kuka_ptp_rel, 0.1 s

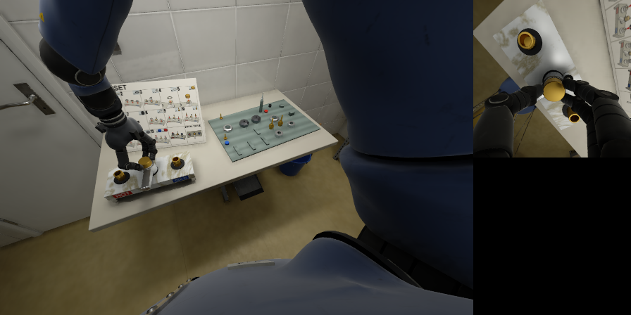R joints 138 -10 -130 111 -29 29 -119, 583 202 129, 0 0 -100, 85 -53 0, 31, tips 0 -26 176, 15 28 178, -15 27 178. Torso joints 581. Base. Camera 129 -22 592, 62 -18 -77, -28 -96 0

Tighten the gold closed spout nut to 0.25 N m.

PTP_REL {A1 -1.11, A2 0.79, A3 1.23, A4 -0.10, A5 -2.10, A6 -0.45, A7 9.95}
GRIP(15.7)
